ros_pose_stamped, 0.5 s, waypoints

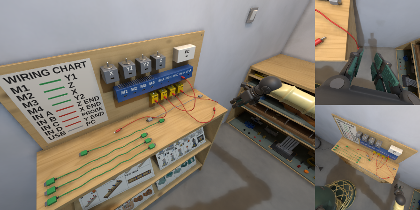R 579 -699 831, 49 -12 -87, -25 -97 -1, 32. Camera 278 96 1387, 64 -42 -64, -55 -84 1
pose: {position: {x: 0.5789, y: -0.6989, z: 0.8305}, orientation: {x: 0.958, y: -0.123, z: 0.257, w: 0.030}}
gripper: {position: 0.0318}

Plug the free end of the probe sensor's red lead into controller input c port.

pose: {position: {x: 0.5747, y: -0.7127, z: 0.7812}, orientation: {x: 0.965, y: -0.141, z: 0.218, w: 0.032}}
